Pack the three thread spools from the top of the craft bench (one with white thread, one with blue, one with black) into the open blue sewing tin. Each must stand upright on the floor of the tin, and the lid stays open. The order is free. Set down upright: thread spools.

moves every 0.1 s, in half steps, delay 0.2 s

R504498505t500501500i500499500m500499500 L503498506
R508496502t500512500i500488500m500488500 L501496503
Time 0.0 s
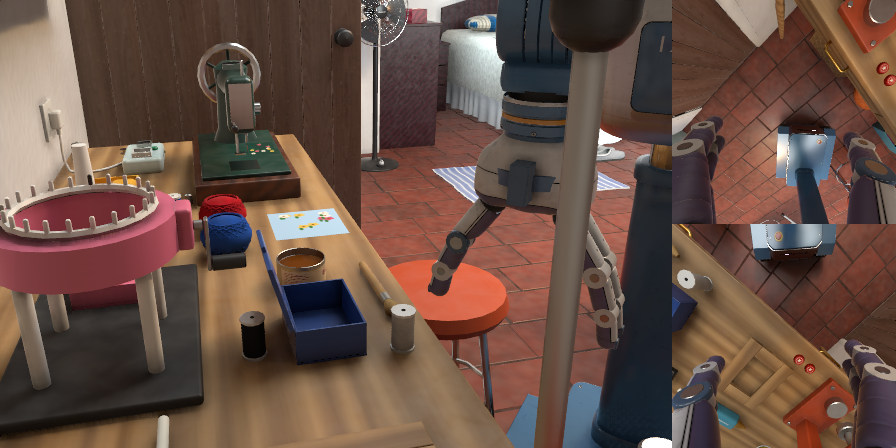C522 R542568367498600501585502448126t500425646i512574647m488574647e571476441 L604559325498600499415499552126t500575645i512426647m488426647e646471393

R506498506
R502500513497502501500t500511499i500489499m500489499
R499502518496504502500t500507499i500490499m500490499
R497504524496506502500t500506500i500489500m500489500
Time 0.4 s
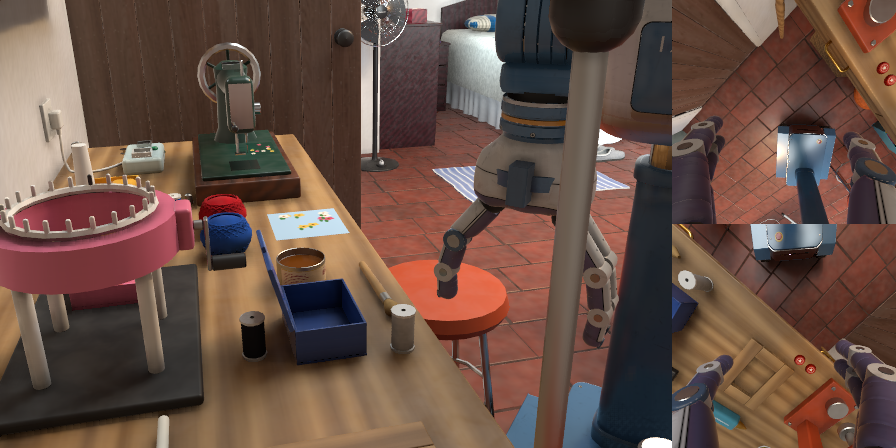C522 R542568367498600501585502448113t500434646i512564647m488564647e571476441 L604558324499600499415499552126t500575645i512426647m488426647e646471393

R495506527495508504500t500506500i500488500m500488500
R492508533495512504500t500506500i500488500m500488500
R489510538494512506500t500507500i500488500m500488500
R486508538494514506500t500508500i500488500m500488500
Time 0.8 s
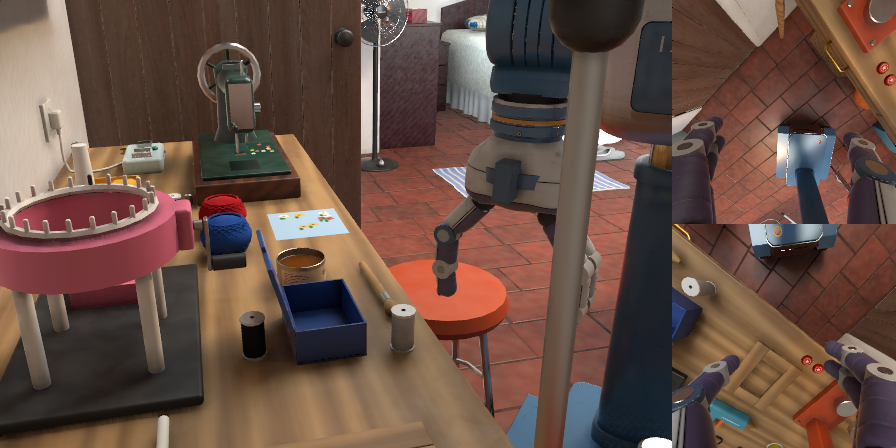C522 R540569371495600498582503443090t500443646i512550647m488550647e573472443 L604558324499600499415499552126t500575645i512426647m488426647e646471393

R487508541496514507500t500509500i500488500m500488500
R487510541496514507500t500509500i500488500m500488500
R490510541494512506500t500509500i500495500m500495500
R491510539494512506500t500509500i500495500m500495500
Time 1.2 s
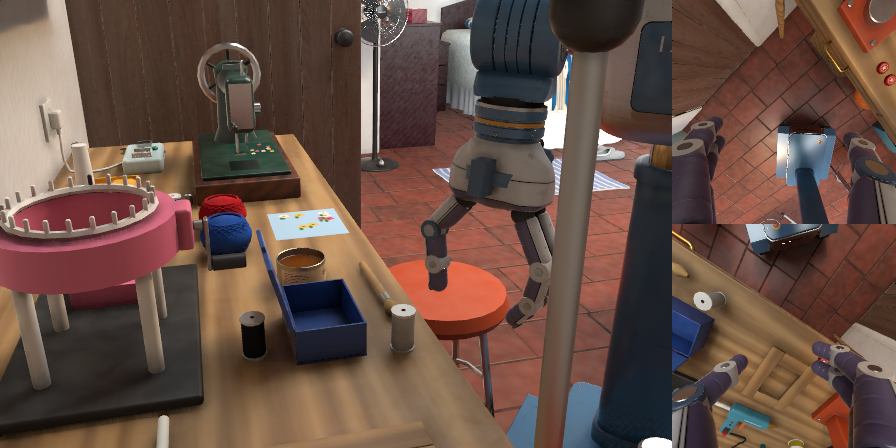C522 R536572379491599495576504435067t500452646i512536647m488536647e573468447 L604558324499600499415499552126t500575645i512426647m488426647e646471393

R489510538494514506500t500511500
R486510538496514507500t500502500
R486510538496514507500t500510498i500490498m500490498
R488510540494514506500t500503500i500498500m500498500
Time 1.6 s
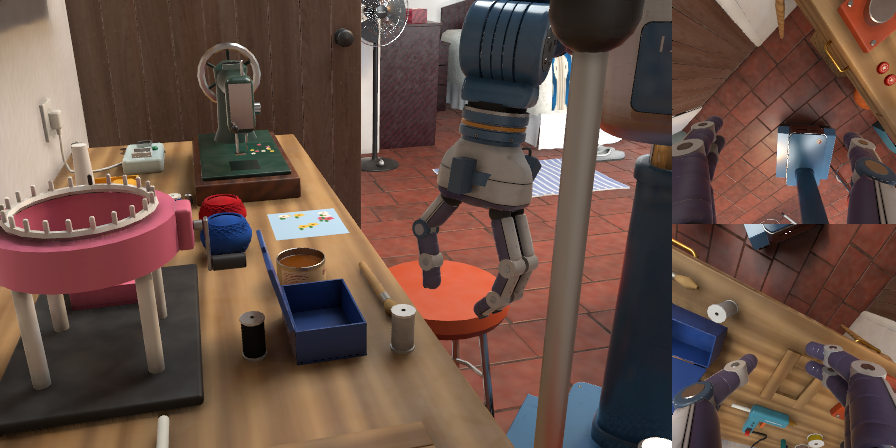C522 R533574386486599492569504427050t500464646i512531647m488531647e574464450 L604558324499600499415499552126t500575645i512426647m488426647e646471393

R489510538494514506500t500512498i500493499m500493499
R489508538494512506500t500501501i500504501m500504501
R491510539494512506500
R491510539496514507500
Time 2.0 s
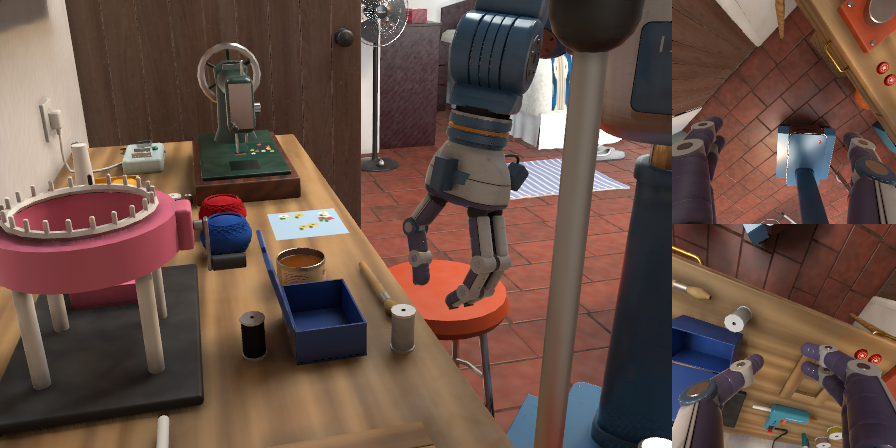C522 R529577393480597490561504421037t500471645i512525646m488525646e573461452 L604558324499600499415499552126t500575645i512426647m488426647e646471393

R489510538496514507500
R488510537496514507500
R489508538494514506500i500501500m500501500
R490508536494512506500
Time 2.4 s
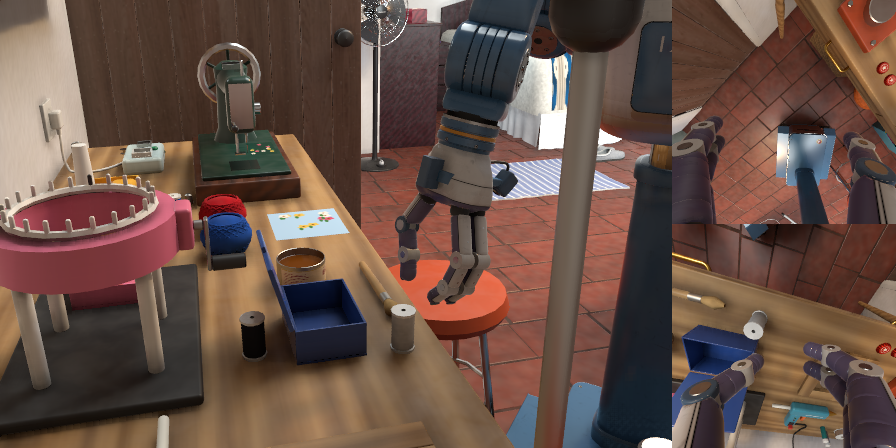C522 R526579401475596488552504415043t500469646i512529647m488529647e572459455 L604558324498600499415499552126t500575645i512426647m488426647e646471393

R491508532494512506500
R491506527497510505500
R495504525497508505500
R498504520498506503500
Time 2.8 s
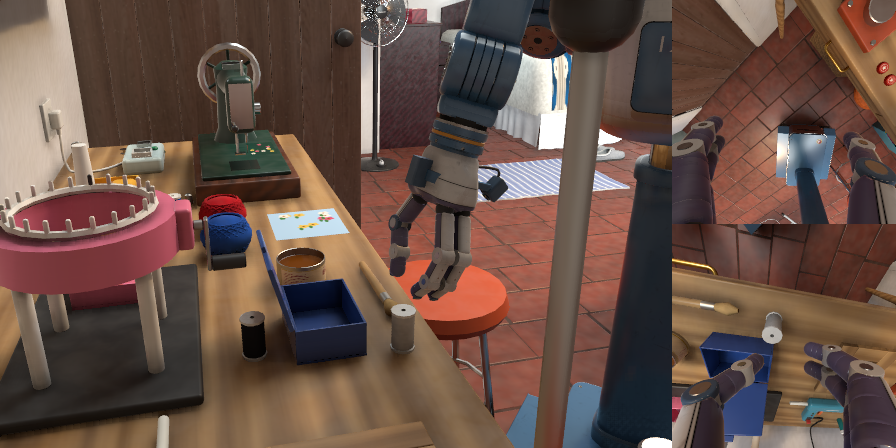C522 R523581408470595487544502410043t500469646i512530647m488530647e569458457 L604558324498600499415499552126t500575645i512426647m488426647e646471393

R499502513
R499502509499502502500
hold
hold
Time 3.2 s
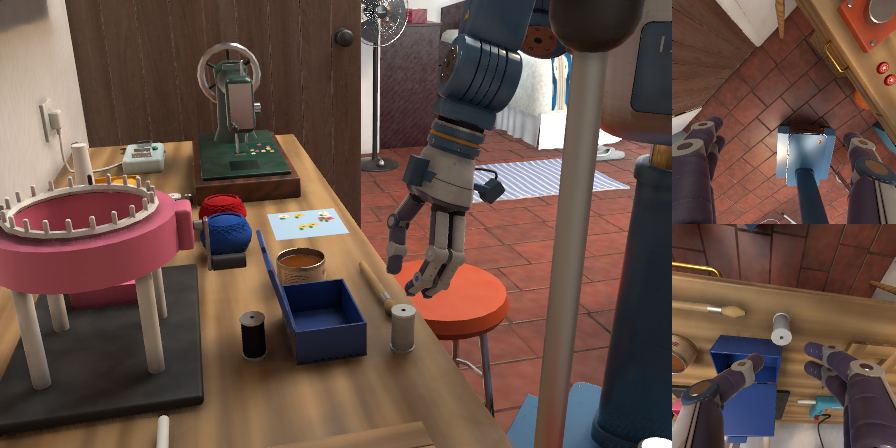C522 R522582410468594487541502409043t500469646i512530647m488530647e568458458 L604558324498600499415499552126t500575645i512426647m488426647e646471393

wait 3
R500498507
hold
hold
R500500504
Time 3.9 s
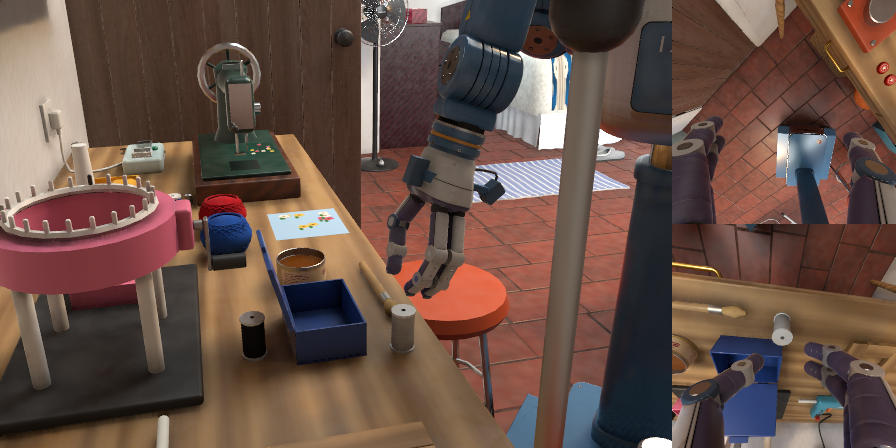C522 R522582410468594487541502409043t500469646i512530647m488530647e568458458 L604558324499600499415499552126t500575645i512426647m488426647e646471393

R499502506
R500504507501500503500
R499508509500500504500
R498512508499500506500
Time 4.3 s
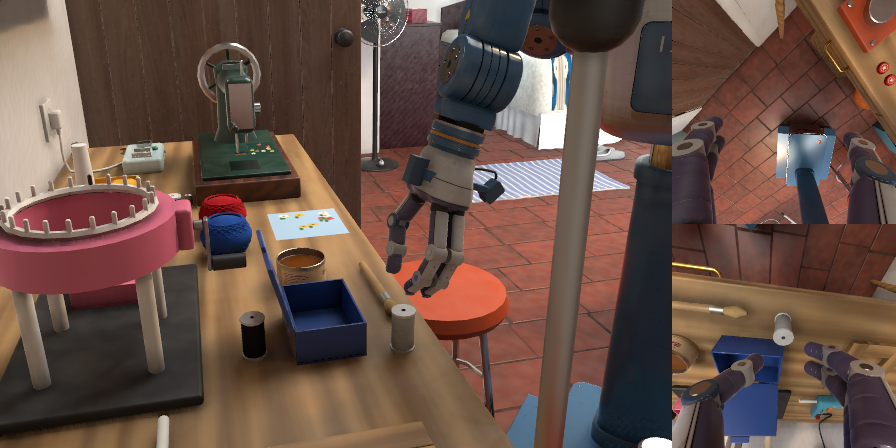C522 R522582411468594487541502409043t500469646i512530647m488530647e567457458 L604558324499600499415499552126t500575645i512426647m488426647e646471393

R498514508499500506500
R498516508497500505500
R499516509497500505500
R498516511
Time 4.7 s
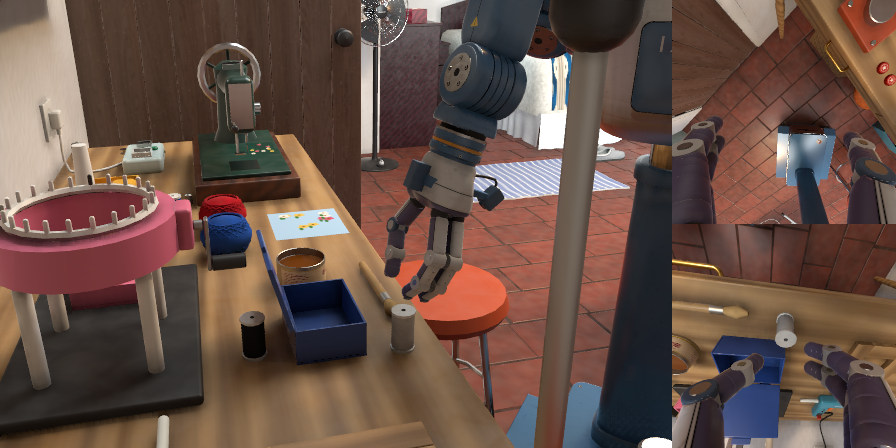C522 R522584411465593487541503409043t500469646i512530647m488530647e568459456 L604558324499600499415499552126t500575645i512426647m488426647e646471393

R500516512498500503500
R501516510498500503500
R503516511
R505518512498500503500
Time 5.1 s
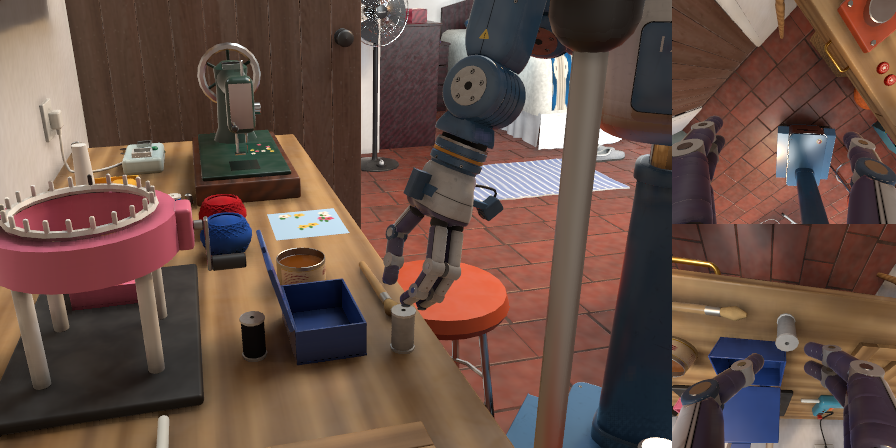C522 R521587412462592486540503409043t500469646i512530647m488530647e568461454 L604558324498600499415499552126t500575645i512426647m488426647e646471393

R505518512
R505518512
R505518512
R505518512
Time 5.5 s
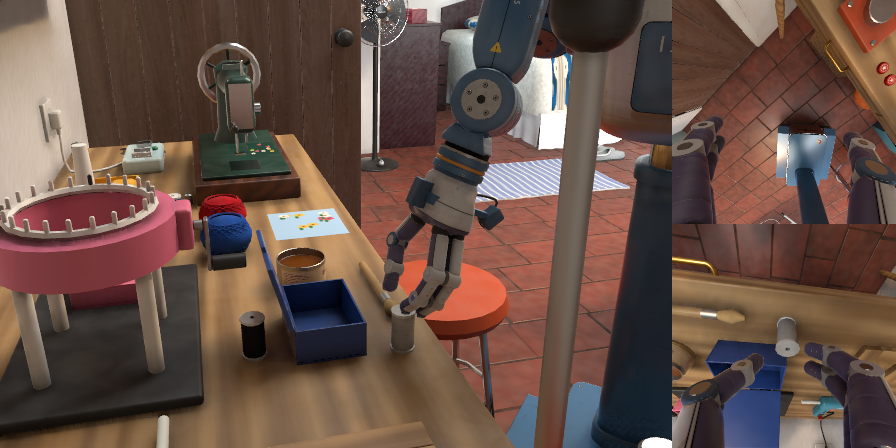C522 R521589412461591486540503408043t500469646i512530647m488530647e569462452 L604558324499600499415499552126t500575645i512426647m488426647e646471393

R505518512
R505518512
R505518512
R505518512
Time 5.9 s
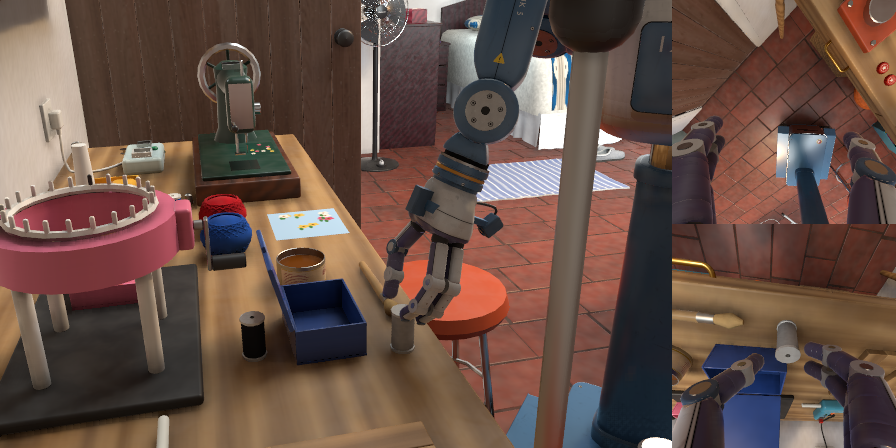C522 R521592412461591486540503408043t500469646i512530647m488530647e567464451 L604558324499600499415499552126t500575645i512426647m488426647e646471393

R506518513
R506516513
R507516511
R506516510
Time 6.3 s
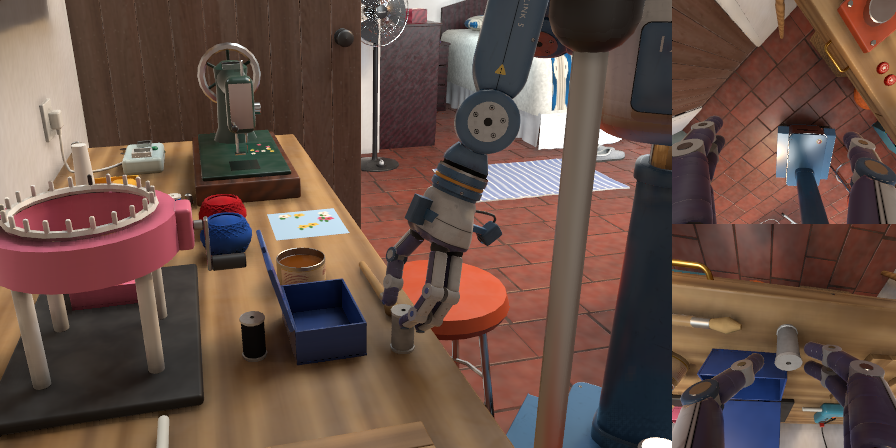C522 R521594412461591486540503408043t500469646i512530647m488530647e566466450 L604558324499600499415499552126t500575645i512426647m488426647e646471393

hold
hold
hold
hold
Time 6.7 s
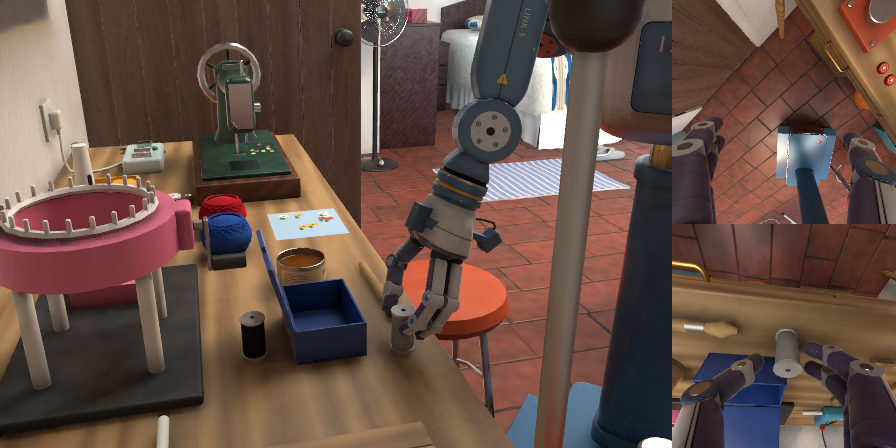C522 R521596411461591486540503408043t500469646i512530647m488530647e565468449 L604558324498600499415499552126t500575645i512426647m488426647e646471393

hold
hold
R507506511
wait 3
Rt500506500i500495500m500495500
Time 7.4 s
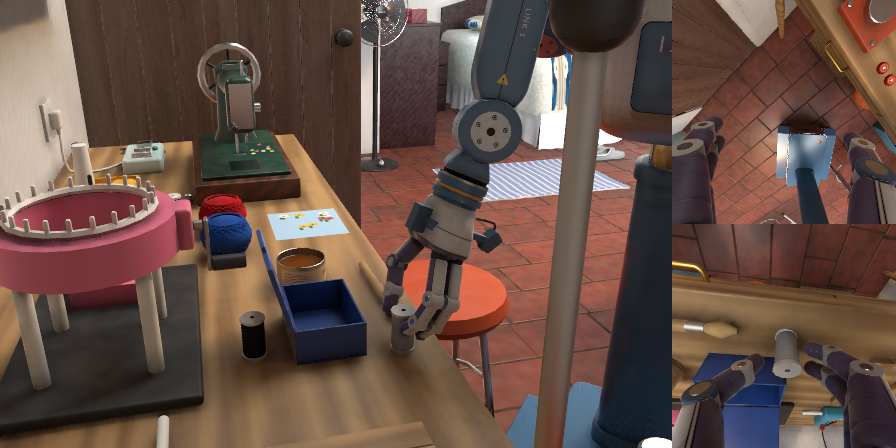C522 R521596411461591486540503408043t500469646i512530647m488530647e566468449 L604558324499600499415499552126t500575645i512426647m488426647e646471393

hold
Ri500495500m500495500
Rt500506500i500495500m500495500
Rt500506500i500495500m500495500
Ri500495500m500495500
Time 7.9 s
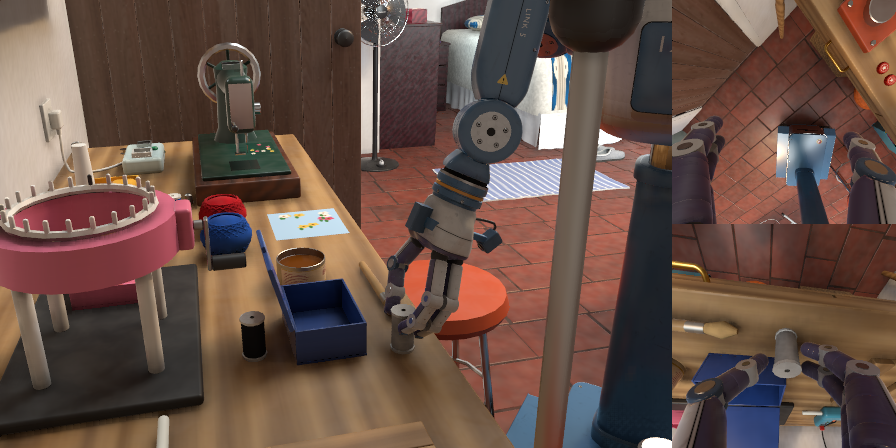C522 R521596411461591486540503408034t500474646i512526647m488526647e566468449 L604558324499600499415499552126t500575645i512426647m488426647e646471393

Rt500506500i500495500m500495500
Rt500501500i500495500m500495500
Rt500503499i500498499m500498499
Rt500506497i500496498m500496498
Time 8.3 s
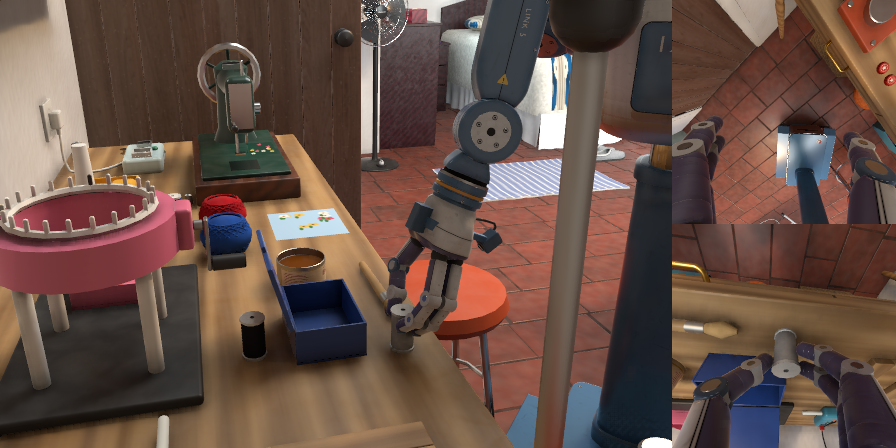C522 R521596411461591486540503408024t500480646i512521647m488521647e566468449 L604558324499600499415499552126t500575645i512426647m488426647e646471393

Rt500510496i500495498m500495498
Rt500510496i500494498m500494498
Rt500509497
Rm500493498
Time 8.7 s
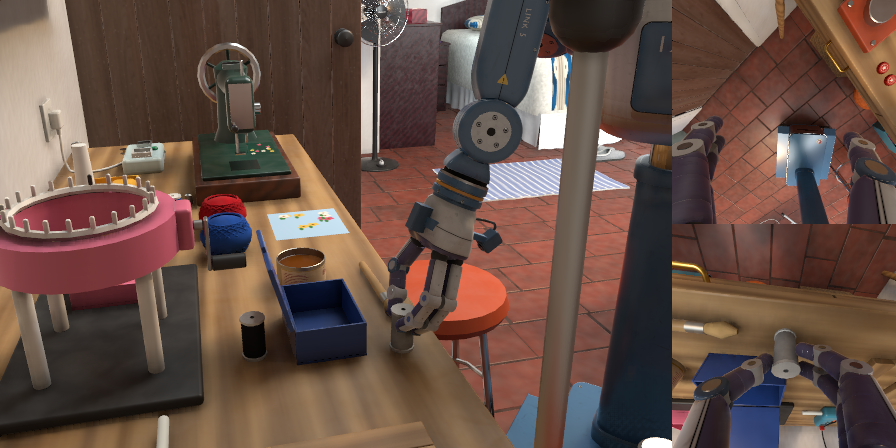C522 R521596411461591486540503408022t500481645i512520646m488520646e566468449 L604558324499600499415499552126t500575645i512426647m488426647e646471393

hold
Ri500493498
hold
R508502514
R508500514
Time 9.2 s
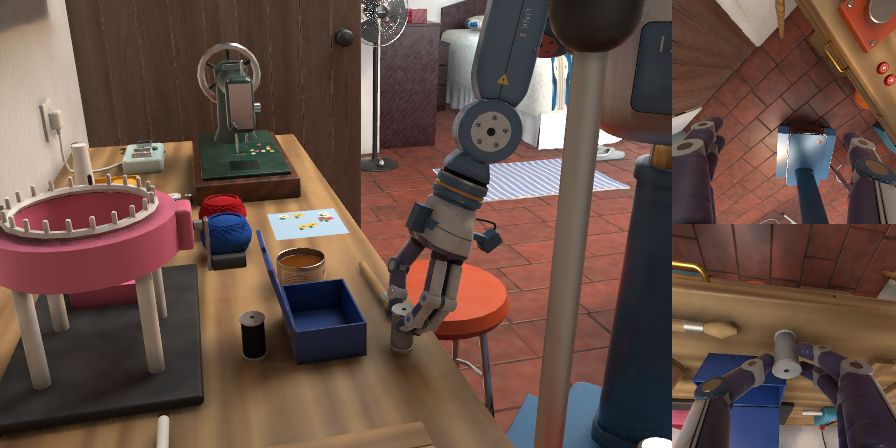C522 R521596411461591486540503408022t500481645i512520646m488520646e566468449 L604558324499600499415499552126t500575645i512426647m488426647e646471393

R508496514
R505490515
R505482515
R504476516
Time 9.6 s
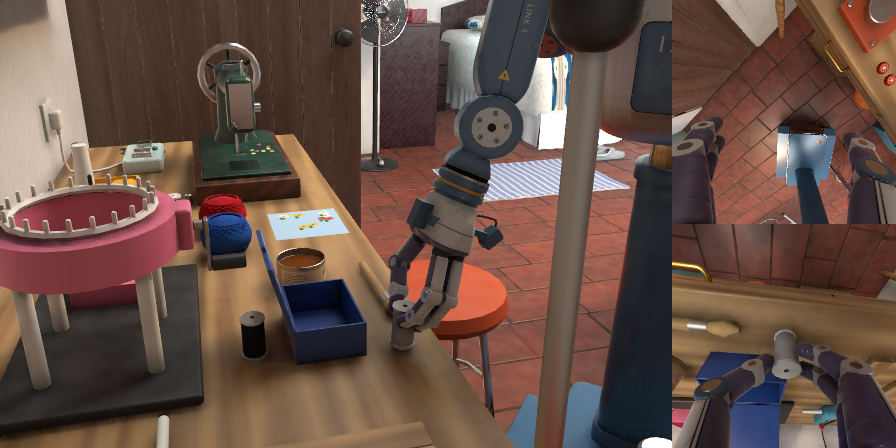C522 R522595412461591486540503408022t500481645i512520646m488520646e566467449 L604558324499600499415499552126t500575645i512426647m488426647e646471393

R502472515
R501472514
R499474513
R495476513
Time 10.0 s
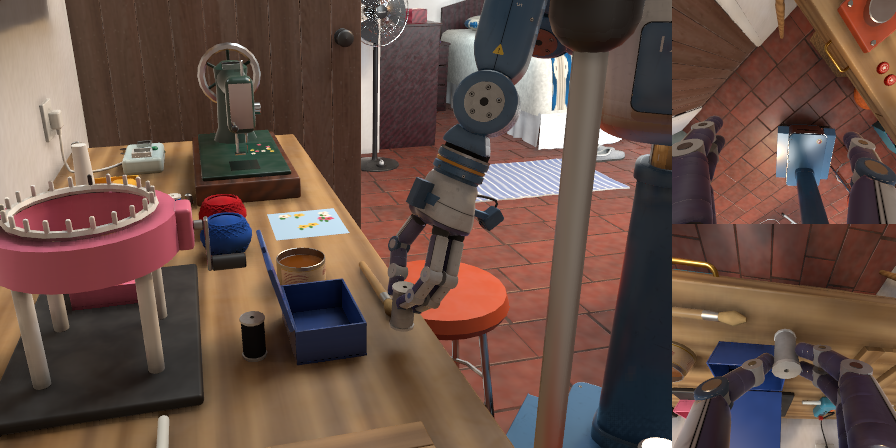C522 R521589412461591486540503408022t500481645i512520646m488520646e568462453 L604558324499600499415499552126t500575645i512426647m488426647e646471393

R486478512500500500500
R475478511499500497500
R467482513500500496500
R463488515
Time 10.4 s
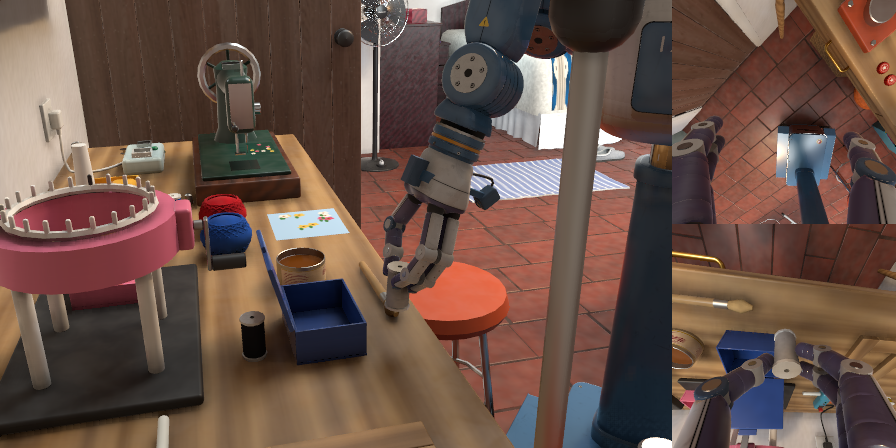C522 R519582413461591486540503408022t500481645i512520646m488520646e568458457 L604558324498600499415499552126t500575645i512426647m488426647e646471393

R462496517
R463498515500500500500
R464500518
R464502521
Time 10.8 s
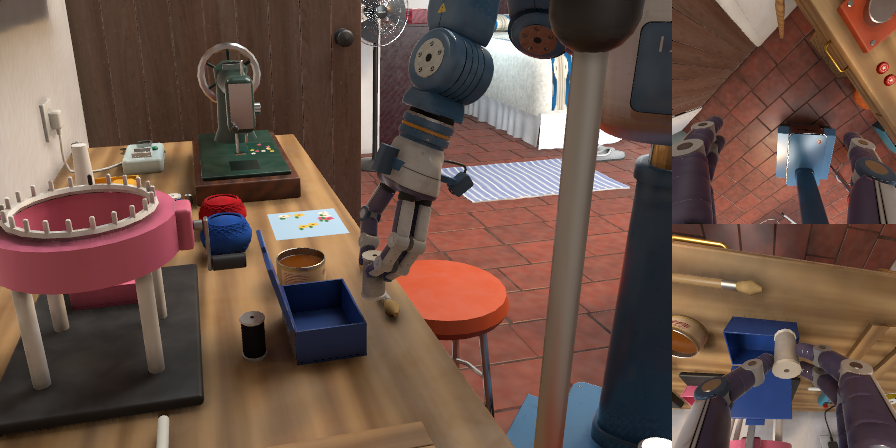C522 R512580415464592486540502408022t500481645i512520646m488520646e556456466 L604558324499600499415499552126t500575645i512426647m488426647e646471393

R462504521
R461504519
R465506516
R470504512
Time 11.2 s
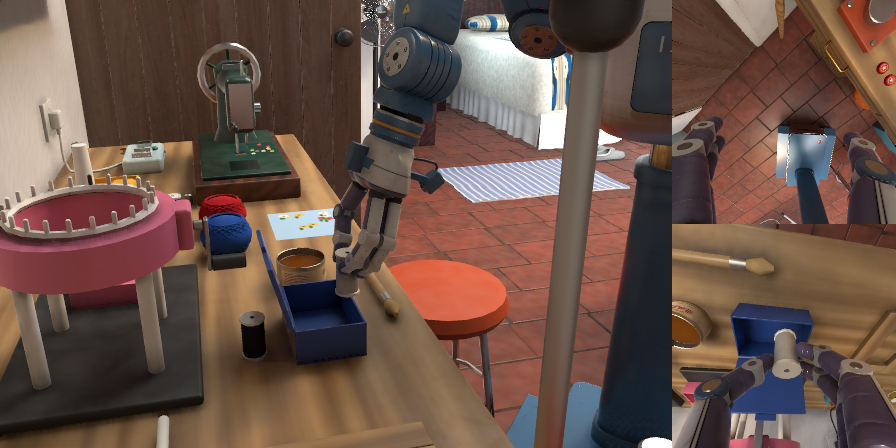C522 R504580417464592486540502409022t500481645i512520646m488520646e545458473 L604558324498600499415499552126t500575645i512426647m488426647e646471393

R472506509
R474510505
R479514504
R484514504
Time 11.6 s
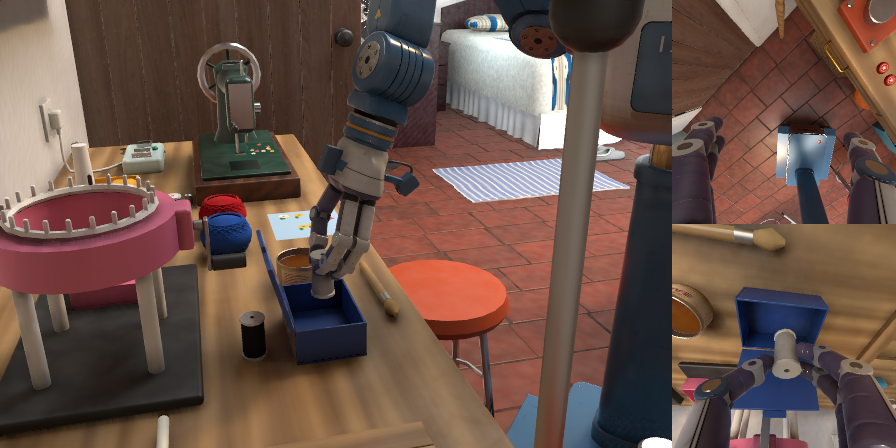C522 R497581418464592486540502409022t500481645i512520646m488520646e538461477 L604558324498600499415499552126t500575645i512426647m488426647e646471393

R490512506
R494508506
hold
R502502508
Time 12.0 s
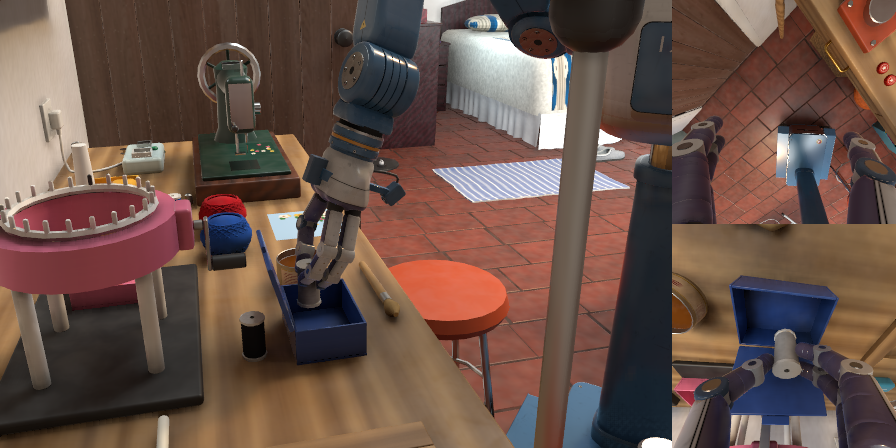C522 R493584417464592486540502409022t500481645i512520646m488520646e535464476 L604558324499600499415499552126t500575645i512426647m488426647e646471393

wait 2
R503502511
R503506511
R503510511
R502512508
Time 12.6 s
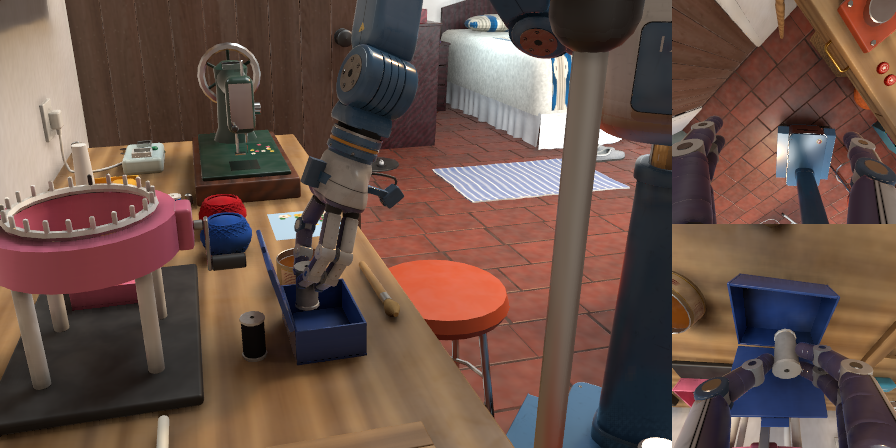C522 R492584417464592486540502409022t500481645i512520646m488520646e534465476 L604558324499600499415499552126t500575645i512426647m488426647e646471393

R502512508
R503512511
R503512511
R503514511
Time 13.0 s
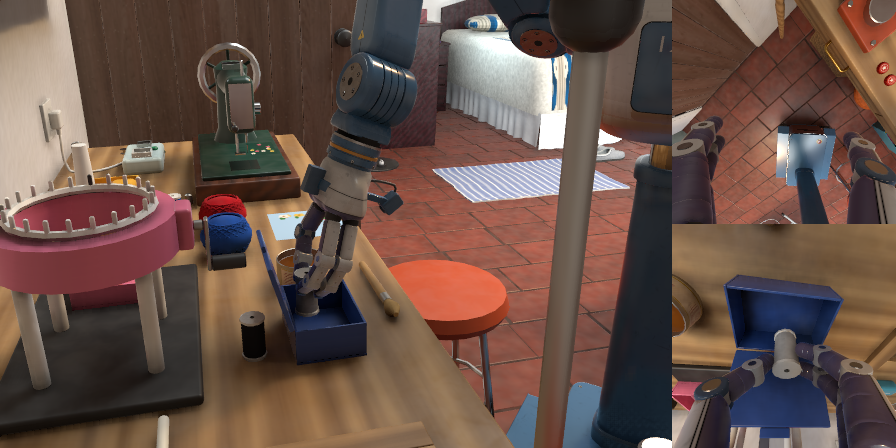C522 R492587417464592486540502409022t500481645i512520646m488520646e534466475 L604558324499600499415499552126t500575645i512426647m488426647e646471393

R503514511
R504512509502500501500
R504512509
R504512509
